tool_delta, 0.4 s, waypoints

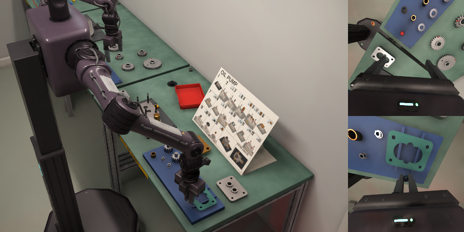R 55 1214 981, 0 100 0, 75 0 -66, 12. L -317 1084 1835, 0 100 1, 43 -1 91, 110. Base. Camera 1256, 0 63 77, 100 0 0

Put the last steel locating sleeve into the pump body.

R566371465500500487488 L500500500500500500500 B500500500
